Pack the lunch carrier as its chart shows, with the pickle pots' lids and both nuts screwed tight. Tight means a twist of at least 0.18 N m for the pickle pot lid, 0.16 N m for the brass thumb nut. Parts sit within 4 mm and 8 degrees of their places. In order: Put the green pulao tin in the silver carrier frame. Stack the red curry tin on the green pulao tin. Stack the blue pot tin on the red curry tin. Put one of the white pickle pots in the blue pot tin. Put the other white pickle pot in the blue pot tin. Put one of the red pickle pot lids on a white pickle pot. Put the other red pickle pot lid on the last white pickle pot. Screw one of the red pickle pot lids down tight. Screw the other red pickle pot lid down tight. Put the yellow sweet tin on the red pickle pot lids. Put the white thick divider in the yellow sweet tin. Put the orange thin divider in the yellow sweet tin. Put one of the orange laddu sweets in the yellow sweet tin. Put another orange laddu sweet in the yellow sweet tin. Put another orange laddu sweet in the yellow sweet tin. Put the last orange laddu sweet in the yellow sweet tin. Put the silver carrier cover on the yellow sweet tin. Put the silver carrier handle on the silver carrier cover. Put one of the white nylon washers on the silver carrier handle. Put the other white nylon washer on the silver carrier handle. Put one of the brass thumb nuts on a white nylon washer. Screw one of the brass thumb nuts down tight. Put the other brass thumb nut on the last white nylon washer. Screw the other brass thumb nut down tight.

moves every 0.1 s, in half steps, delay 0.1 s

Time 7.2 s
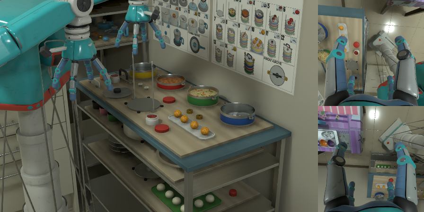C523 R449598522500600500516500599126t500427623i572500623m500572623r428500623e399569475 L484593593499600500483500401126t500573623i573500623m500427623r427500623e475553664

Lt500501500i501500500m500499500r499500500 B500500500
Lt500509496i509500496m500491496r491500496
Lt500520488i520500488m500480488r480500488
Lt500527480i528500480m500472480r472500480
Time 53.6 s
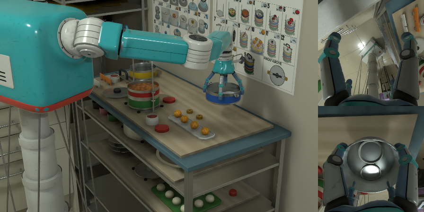C523 R554649652501600500474501404125t500429622i570500623m500568623r432500623e527595583 L375620729500600500566500575126t500583617i583500617m500418617r417500617e302561729

R428432523i435502494r564502493
R430434522i435502494r564502493
R428434521500498502500i435503494r564503493
R428432521i435503494r564503493
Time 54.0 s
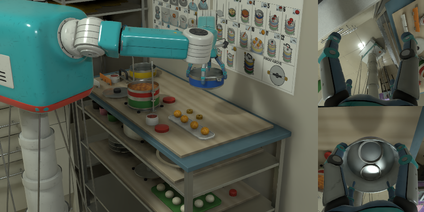C523 R538635657500600500474500403125t500429622i570500623m500568623r432500623e527590584 L375620729500600500566500575126t500583617i583500617m500418617r417500617e302561729

R428432521i435503494r564503493
R426434523i435503494r564503493e500468526
R426438523i434503494r565503493e500460526
R420448523i434503494r565503493e497458532 Le500500500
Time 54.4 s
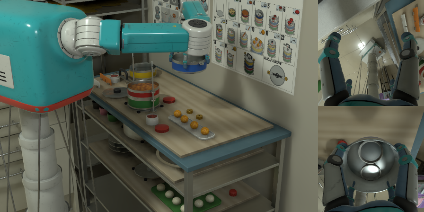C523 R522622662500600500475500403125t500429622i570500623m500568623r432500623e527583590 L375620729500600500566500575126t500583617i583500617m500418617r417500617e302562729

R415460524i434503494r565503493e494470538
R409474528502498502500i434503494r565503493e492474543
R405490525i434503494r565503493e488480545
R407492527i434503494r565503493e483488553
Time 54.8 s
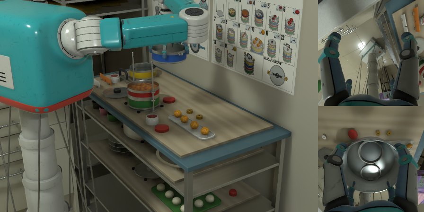C523 R502616667500600500475500403125t500429622i570500623m500568623r432500623e525577599 L375619729500600500566500575126t500583617i583500617m500418617r417500617e302561729

R405498527i434503494r565503493e480500560
R405498527500498500500i434503494r565504493
R407496525i434504494r565504493
R411496524i434504494r565504493
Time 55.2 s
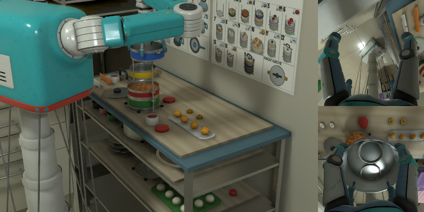C523 R481617673500600500476500403125t500429622i570500623m500568623r432500623e520577613 L375620729500600500566500575126t500583617i583500617m500418617r417500617e302561729

R418496522i434504494m499436493r565504493
R436498518t500535504i434504494m499436493r565504493
R457496512i434504494m499436493r565504493
R478496504i434504494m499436493r565504493 L500496498
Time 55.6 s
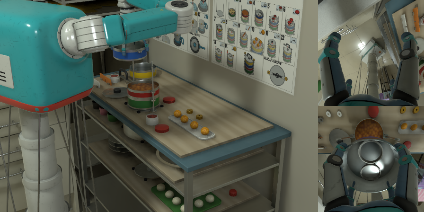C523 R467617678500600500476500403125t500429622i570500623m500568623r432500623e514577623 L375620729500600500566500575126t500583617i583500617m500418617r417500617e302561729

Ri434504494m499436493r565504493
Ri434504494m499436493r565504493
Ri434504494m499436493r565504493
Ri434504494m499436493r565504493
